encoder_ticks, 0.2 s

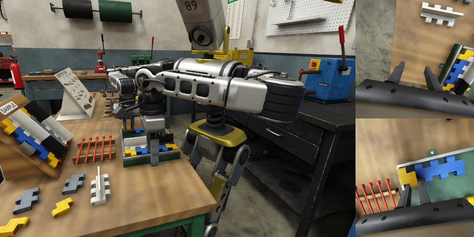R joints 78 52 -86 129 -97 102 11, 315 -208 63, -9 -18 -98, -91 41 0, 19. L joints 92 38 -87 105 92 -94 42, 426 136 131, 0 0 -100, -42 -91 0, 52. Torso joints 407. Base. Camera 706 540 412, -64 -69 -34, -74 67 2
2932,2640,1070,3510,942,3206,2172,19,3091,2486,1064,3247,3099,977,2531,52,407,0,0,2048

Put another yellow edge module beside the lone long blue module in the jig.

2927,2640,1067,3509,936,3203,2171,0,3091,2486,1064,3247,3099,977,2531,52,407,0,0,2048
